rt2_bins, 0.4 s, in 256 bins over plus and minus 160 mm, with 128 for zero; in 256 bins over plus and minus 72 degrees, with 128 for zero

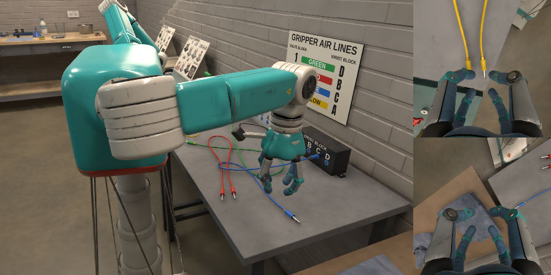R 334 -441 249, -1 0 -100, 91 41 -1, 37, tips 0 -25 124, 25 0 123, 0 25 123, -25 0 123. L 140 541 91, -2 3 -100, -31 -95 -2, 36, tips 0 25 123, 25 0 123, 0 -25 123, -25 0 123. Base. Camera 90 -937 614, 17 88 -44, 98 -18 0

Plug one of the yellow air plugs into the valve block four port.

0 128 128 128 128 128 128 181 128 128 128 128 128 128 128 128 128 128 128 128 132 115 97 128 128 137 181 128 128 128 128 128 128 128 128 128 128 128 128 128 128 128
